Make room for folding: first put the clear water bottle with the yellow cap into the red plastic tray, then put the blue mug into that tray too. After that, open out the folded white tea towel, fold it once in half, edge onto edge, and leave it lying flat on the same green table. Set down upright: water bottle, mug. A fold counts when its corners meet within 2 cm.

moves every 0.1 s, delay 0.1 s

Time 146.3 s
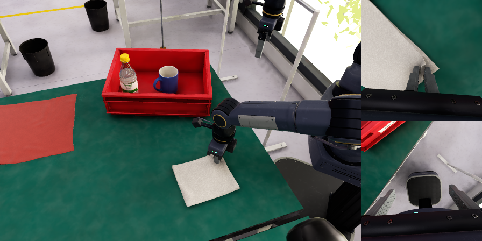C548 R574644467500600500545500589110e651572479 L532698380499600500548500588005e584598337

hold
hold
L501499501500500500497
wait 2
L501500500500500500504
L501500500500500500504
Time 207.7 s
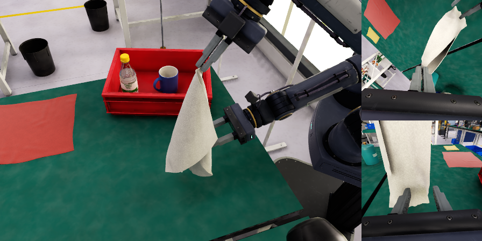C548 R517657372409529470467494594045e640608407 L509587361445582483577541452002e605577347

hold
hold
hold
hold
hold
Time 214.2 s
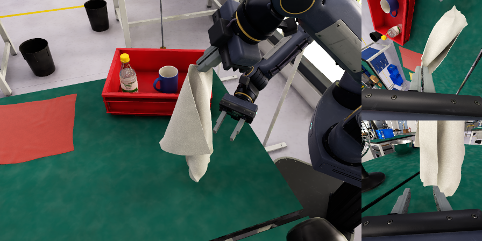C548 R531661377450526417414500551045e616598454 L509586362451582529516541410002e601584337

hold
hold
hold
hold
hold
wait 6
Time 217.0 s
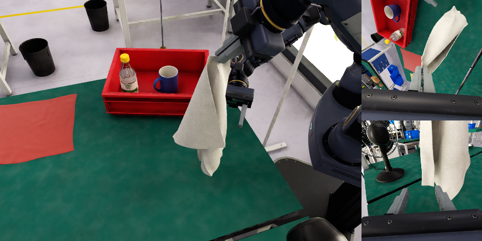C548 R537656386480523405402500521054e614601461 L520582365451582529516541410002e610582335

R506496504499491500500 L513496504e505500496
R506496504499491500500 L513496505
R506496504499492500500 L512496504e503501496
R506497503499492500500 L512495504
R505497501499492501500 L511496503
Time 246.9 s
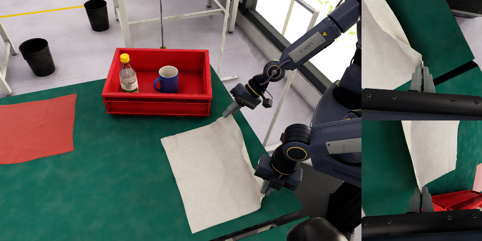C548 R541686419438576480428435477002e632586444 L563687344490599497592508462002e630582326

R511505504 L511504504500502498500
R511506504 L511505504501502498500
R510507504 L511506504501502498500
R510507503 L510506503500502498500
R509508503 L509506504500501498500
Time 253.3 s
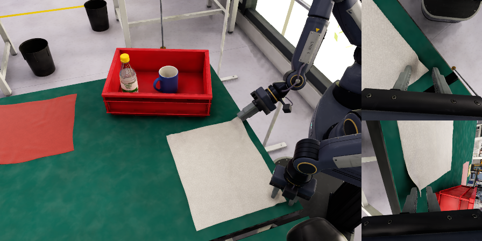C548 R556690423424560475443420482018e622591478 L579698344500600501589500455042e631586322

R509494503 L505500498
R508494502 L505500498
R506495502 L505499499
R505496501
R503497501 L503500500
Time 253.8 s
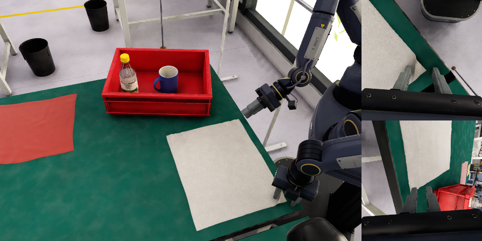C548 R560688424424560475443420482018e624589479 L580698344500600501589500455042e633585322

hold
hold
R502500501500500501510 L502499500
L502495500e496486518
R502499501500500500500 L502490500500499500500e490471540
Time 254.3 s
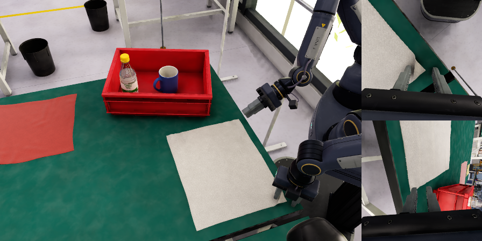C548 R560688424423559475444419481018e624589479 L581698343500600501589500455042e632583325

R501497501501500499500 L500486502500498500500e482462565
R501497501 L499483502500497500500
R501497501502499500500 L495482501500494501500e484478562
R501497501503499499500 L490483503500491501500e497491527
R501497499503499498500 L490485506500489500500e504498505
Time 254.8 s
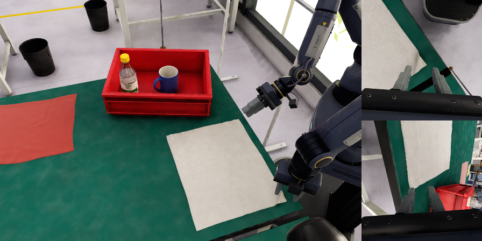C548 R560687424425561476443421478028e626587477 L578690344500600500593500464042e624568356

R501497499503499498500 L488486507500486500500
R501498501504498498500 L486488509500484500494
R501498501504498498500 L485490511500483500500
R500498500503499497500 L485492511500483501500
R500498500504499497500 L484493511500483501500
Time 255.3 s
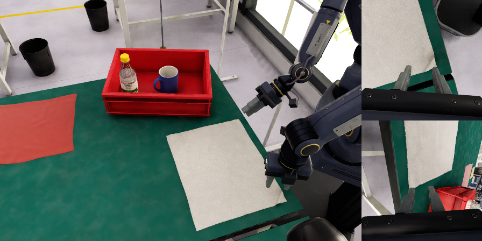C548 R560686424428566478440425472028e630583473 L570684349500600500600500493041e625569354

R500498500504498497500 L484494510500483500500
R500499500504498497500 L484496510500483500494
R500499501504498497500 L484496512500483501500
R500498501505497497500 L484496513500483501500
R501498501505497497500 L484497512500483500500
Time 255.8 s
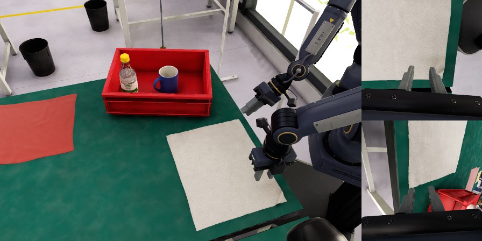C548 R559685424434572481437432462028e634580465 L559681356500600500596501529030e621574342

R500498500505497497500 L482497512500483500500
R500499500504497497500 L482497512500483500500
R500500501504497496500 L482497513500483500503
R499499501505498496500 L482497513500483501500
R500498499505497497500 L482497513500483501500
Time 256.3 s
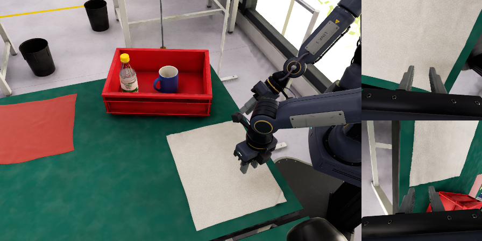C548 R558685424439578484435440454028e640578448 L550680362500600500583500555030e611581335

R500497500505497497500 L483497512500483500500
R499499502505497496500 L482498512500483500495
R499498500504497496500 L483498511500483501500
R500499500504496496500 L483498512500483501500
R500499500505496497500 L482497512500484501505
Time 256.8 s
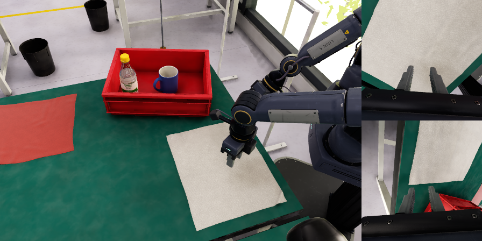C548 R557685424446583487434449444028e646582431 L539680368500600500561500579028e601586334

R500499500505497497500 L482497513500483500500
R500499500504497496500 L482497514500483500500
R499499501504496496500 L483499514500483501500
R500500501504496496500 L483500514500483501500
R500500500504497496500 L484500512500483500500
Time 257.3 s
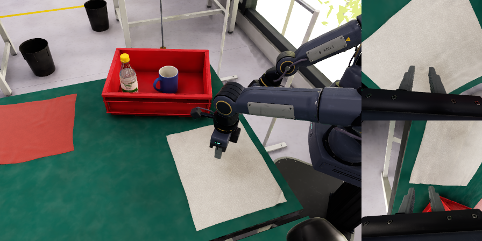C548 R557685424453588491435459436028e647586424 L529679375500600500532500595028e591591338

R500500500504497496500 L484500512500483500500
R500500500504496496500 L484500512500484501500
R499499500503496496500 L483500512500484501500
R500500501503496496500 L483500512500483501500
R500501501504497496500 L483501512500483500500
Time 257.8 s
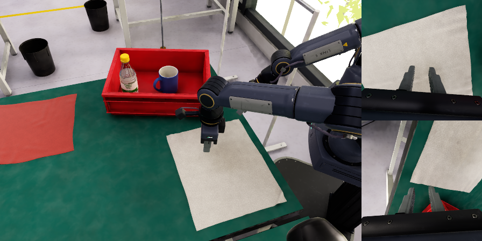C548 R556685424461592494437469429028e645589421 L519680382500600500500500600028e582596343

R500500500504497496500 L483501513500484500500
R500500500504496495500 L483501514500483500500
R500500501503496495500 L484501513500483501500
R500501501503496496500 L483502513500483501500
R500502500503496496500 L483502512500484500500
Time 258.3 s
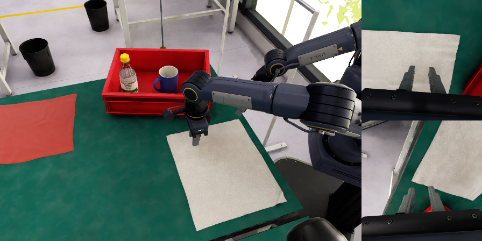C548 R555686424469595498440479423028e642593419 L509681389500600500468500595028e574601350

R500501500503496495500 L484502513500484500500
R500501500503496496500 L484502513500483501500
R500501500503496496500 L485502514500483501500
R500501500503495495500 L486503512500483500500
R500501500503495495500 L486504512500483500500
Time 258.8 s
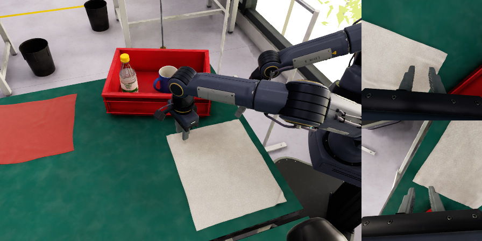C548 R554687424478597502445489417028e638596419 L499683396500600500439500580028e566607359

R500503500503495496500 L485507513500483501500
R500503501503495496500 L486508513499484501500
R500503501503496496500 L487509512499485500500
R500504501502497496500e492511497 L490509510500487500500
R501504500501497497500 L493508507500490501500
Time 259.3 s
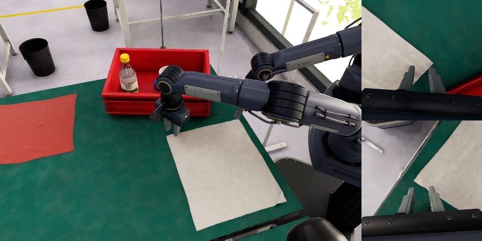C548 R554689424486599506452498412028e635600418 L491688402501600499419501558028e561615368

R501502500501497498500e497509495 L496506504500493501500
L498503503500496500500
R501500500
hold
hold
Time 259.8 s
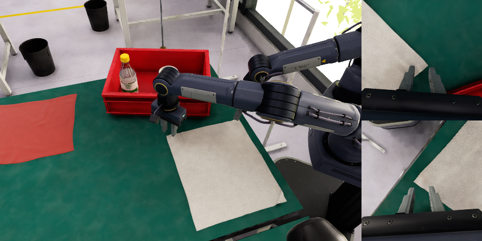C548 R553690424487599506454500411028e634603417 L490690403500600499415501552028e559618370

hold
R501501500 L502500501
R502503500 L502503501
R502505501 L502504501
R502505501 L503504502
R501505501 L503504502
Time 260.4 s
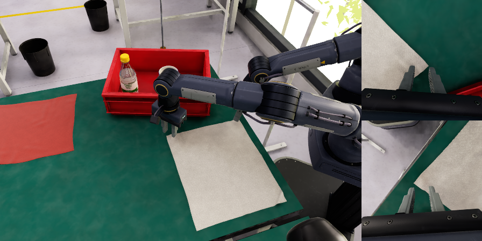C548 R554692424487599506454500411028e634603416 L490692404500600499415501552028e559618370

R501505500 L502504501
R502505500 L502505501
R502504500 L502505501
R502504500 L502504501
R502504501 L502503501
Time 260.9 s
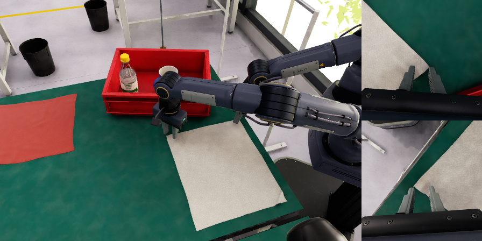C548 R554695424487599506454500411028e633604416 L491695404500600499415501552028e559619370

R501504501 L502503501
R501503501 L501502501
R501502500 L501502501
R502502500
L502500500
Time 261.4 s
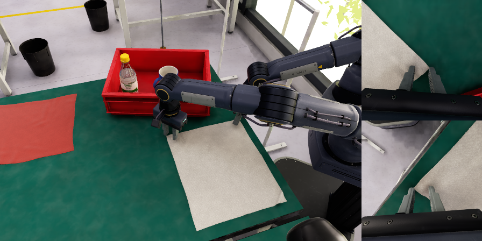C548 R554697424487599506454500411028e633605416 L491697405500600499415501552028e559620370

L502500500
R501500501 L501500501
L501500501
L501500500
R501500500 L501500500
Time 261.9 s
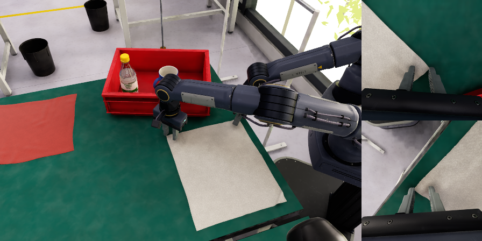C548 R554697424487599506454500411028e632605416 L491698405500600499415501552028e559620370

hold
hold
R501500501 L502500500
hold
hold
R502500500 L501499501
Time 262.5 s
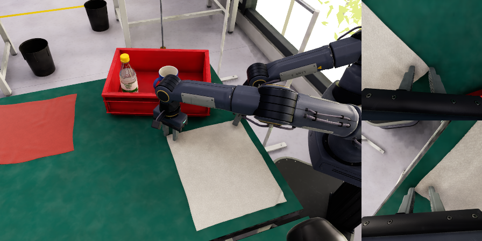C548 R554698424487599506454500411028e632606415 L491698404500600499415501552028e558620370

L501500501
R502500500
R501500501
L501500500
R501501500
R501499500 L501499500
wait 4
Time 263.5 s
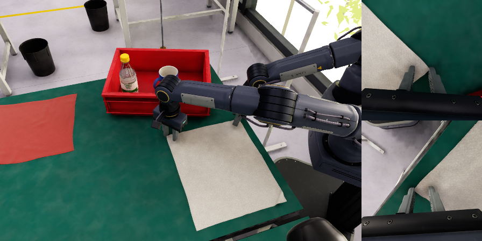C548 R554698424487599506454500411028e632606415 L491698405500600499415501552028e558621370

hold
hold
R501500501
R501501501 L501500500
hold
R501502501 L501501500
hold
R501501501500500500496 L501501500500500501496
hold
L501501500500500500500
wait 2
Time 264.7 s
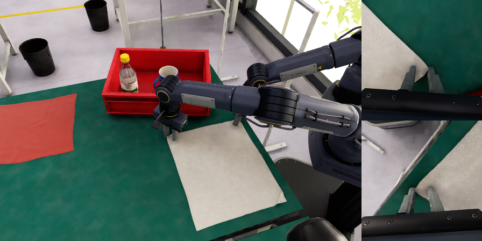C548 R554698424487599506454499411024e632606416 L491698404500600499415500552024e558620370

hold
R501502501501500500496 L501501500500500500495
L502501500
R501501500500500500496 L503501500500500500496
R500501499 L503501499
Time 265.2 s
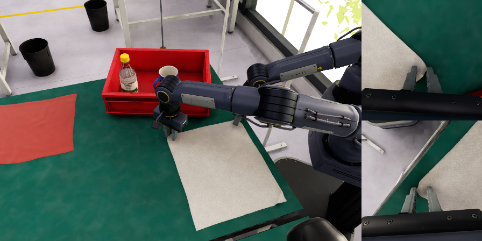C548 R554698424487599506454500411016e632606415 L491698404500600500415500552016e558620369

R500501499500500500496 L503501499500500500496
R500501498 L504501499
R500501498501500500497 L504501499500500500497
R500501498 L504501499
R500501498500500500497 L504501499
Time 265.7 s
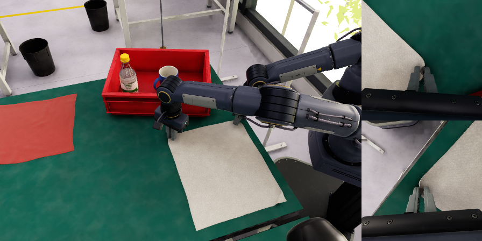C548 R553698423488599507454501411008e632607415 L492698404500600500415500552008e559619368

R500501497 L504501498500500500497
R500501498500500500497 L505501498
R500501498 L504501499500500500497
R500501497 L504501499
R500501497499500501504 L504501499
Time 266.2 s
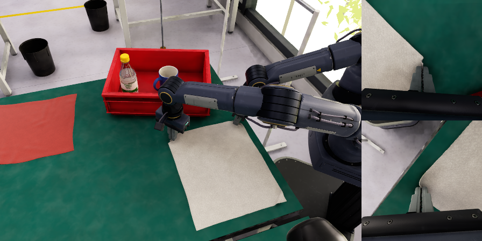C548 R553698422488599507454501411001e632608415 L493698403499600500415500552002e560618367

R500501497 L504501499499500500504
R500501498
L503501499500500499500
hold
hold
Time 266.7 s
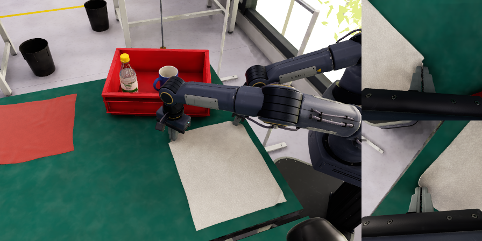C548 R553698422487599507454500411002e632607415 L493698403500600500415500552002e560618367

L502501500
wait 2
R501498498 L502498499499501500500
R501494497499499501500 L502495498
R502490495498497501500 L502490496500502500500
R503487493498496502500 L503486494500504500500
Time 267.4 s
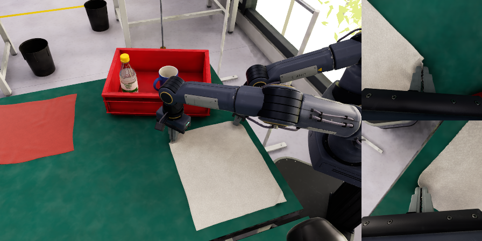C548 R553696420487599505456499410002e633606415 L493697402500600499416500554002e560617366

R505486490496494503500 L505485490500506500500
R506486487495491505500 L507485486500507500500
R506485485495490505500 L506484484500507500500
R506485484494490505500 L505484485500508500500
R506485485494489505500 L504485485500508500500
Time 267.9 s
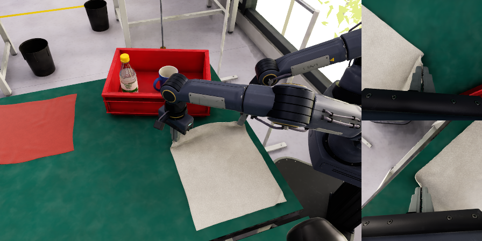C548 R555688413479598494471488405002e639597417 L496689394500600499423500564002e564611360

R506484486494489505500 L505483485500509500500
R506484485494489505500 L506483485500509500500
R506485486494490505500 L505484487500508500500
R504491492496494503500 L503490492500505500500
L502497498
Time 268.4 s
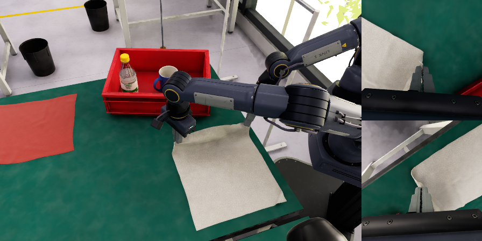C548 R558681406473594480490476403001e643589423 L498681387500600500433500575002e568607355

hold
hold
hold
hold
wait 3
R503492493498494502500 L504492494500503500500
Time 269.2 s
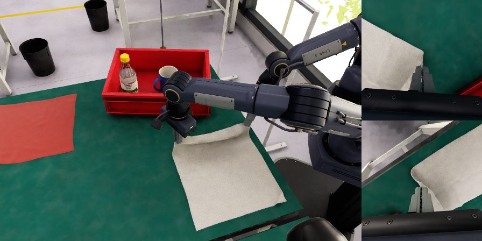C548 R558681405473594479492476403001e643589423 L498681387500600499434500575002e568607355

R505485486496489504500 L506485487500507500500
R506483484495488505500 L507483484500509500500
R506485483495487505500 L507485483500509500500
R506486484495488505500 L506485483500509500500
R506486484496488505500 L506485483500509500500
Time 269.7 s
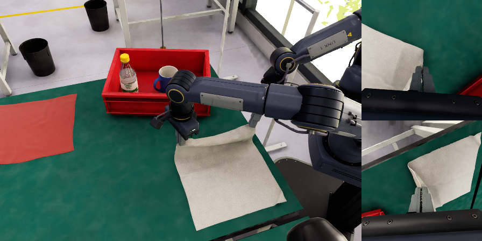C548 R560673397472589466514468406001e645584430 L500674378500600499446500584002e573602350

R506486484496489506500 L506485484500509500500
R506486483496489506500 L506486484500509500500
R506487482496488505500 L507487483499509500500
R506489481497488505500 L508489482499510500500
R507492482498489506500 L507492481500510500500
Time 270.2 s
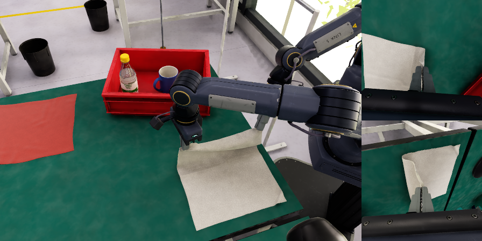C548 R563667387472584454537465414001e646581435 L503667369500600499461501592002e578599345

R508496481498488506500 L507495479500510500500
R508501481499489504500 L507500479500509500500
R507505481499490504500 L507504480500509500500
R507508481500491504500 L507507481500509500500
R508509482500491505500 L507509482500509500500
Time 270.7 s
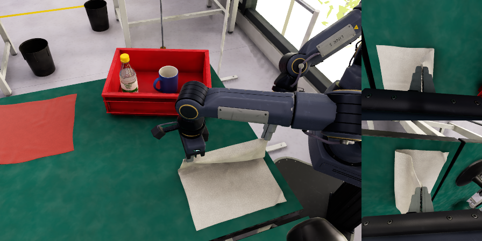C548 R567669375475581447559469425001e644582435 L507669357500600499480501598002e582598339

R507509482501491505500 L506510483500509500500
R506511483501492504500 L506511484500509500500
R506513484501492504500 L506514484500509500500
R506514486502493504500 L505514486500509500500
R506515487502493504500 L506514487500509500500
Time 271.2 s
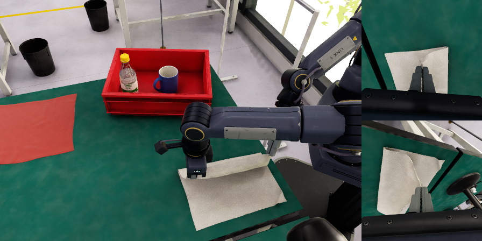C548 R569675367476580445570475433001e641585431 L509675349500600500496500600002e585599334

R506516486502493504500 L506515487500509500500
R505515486501493505500 L506515486500509500500
R506514486502492505500 L505514486500509500500
R506514486502492505500 L506514485500510500500
R506514486502493505500 L506513485500510501500
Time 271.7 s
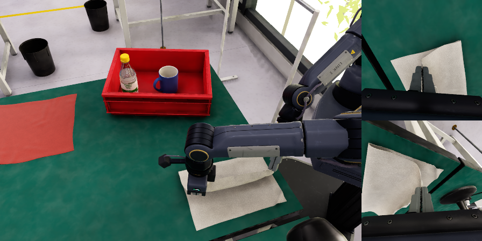C548 R572684359477580445581484444001e637591427 L512684340500600500514500599002e586602330

R504508492 L504507491
hold
R501499500 L501498501499501500500
hold
R501499500500499501500 L501499500500500500500
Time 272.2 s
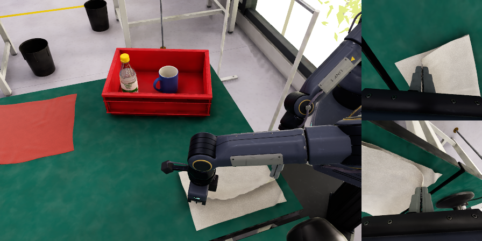C548 R572687357477580445583487446001e637592425 L513686338500600499519501598002e587603328

hold
R501499501500500500500
hold
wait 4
R502500500 L501500500500501500500
R502501498500499501500 L501501498500502500500
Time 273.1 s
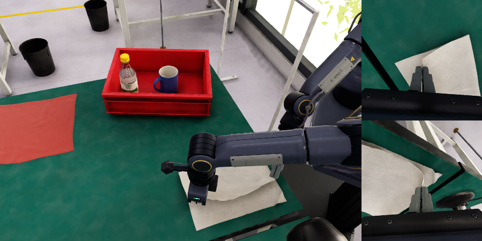C548 R572687357477580445583487446001e637592425 L513686338500600499520501598002e587603328

R502503496501498502500 L502502496500503500500
R502504495501498502500 L503504495500503500500
R503506495501497503500 L503506494500504500500
R503506494502497503500 L503507493500505500500
R504506493502497503500 L503507492500505501500
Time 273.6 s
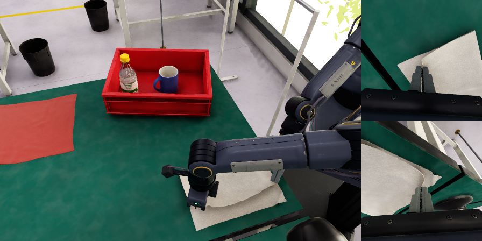C548 R573690354476581446586492450001e637594423 L513690335500600500526500596002e587605327

R504506492501497503500 L503506492500505501500
R504506492501497503500 L503506492500504500500
R504506492501497503500 L502506492500503500500
R504506492501497502500 L503506491500503500500
R503506492501497502500 L503506491500503500500
